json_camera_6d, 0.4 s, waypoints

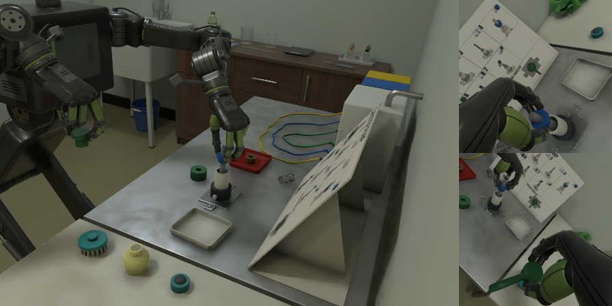R -299 -44 782, -7 88 46, 98 16 -15, 30, tips 15 23 124, 24 67 125, 6 69 125, -10 43 56, -22 42 51. L -13 0 945, -7 89 46, -61 -40 68, 26, tips 16 -24 124, 24 -65 126, 5 -65 124, -10 -43 56, -22 -41 51. Base. Camera 563, 7 -89 -46
{"right": {"position": [-0.299, -0.044, 0.782], "rotation": [0.203, -0.439, 0.875, 0.976, 0.158, -0.147], "gripper": 0.030, "thumb": [0.015, 0.023, 0.124], "index": [0.024, 0.067, 0.125], "middle": [0.006, 0.069, 0.125], "ring": [-0.010, 0.043, 0.056], "little": [-0.022, 0.042, 0.051]}, "left": {"position": [-0.013, 0.000, 0.945], "rotation": [-0.786, 0.233, -0.573, -0.615, -0.397, 0.682], "gripper": 0.026, "thumb": [0.016, -0.024, 0.124], "index": [0.024, -0.065, 0.126], "middle": [0.005, -0.065, 0.124], "ring": [-0.010, -0.043, 0.056], "little": [-0.022, -0.041, 0.051]}, "base": [0.000, 0.000, 0.000]}

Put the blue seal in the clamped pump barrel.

{"right": {"position": [-0.299, -0.044, 0.782], "rotation": [0.203, -0.439, 0.875, 0.976, 0.158, -0.147], "gripper": 0.016, "thumb": [0.016, 0.041, 0.119], "index": [0.022, 0.058, 0.123], "middle": [0.007, 0.062, 0.122], "ring": [-0.010, 0.043, 0.056], "little": [-0.022, 0.042, 0.051]}, "left": {"position": [-0.015, 0.018, 0.954], "rotation": [-0.786, 0.232, -0.573, -0.614, -0.396, 0.682], "gripper": 0.011, "thumb": [0.018, -0.040, 0.120], "index": [0.022, -0.055, 0.124], "middle": [0.005, -0.060, 0.122], "ring": [-0.010, -0.043, 0.056], "little": [-0.021, -0.041, 0.052]}, "base": [0.000, 0.000, 0.000]}
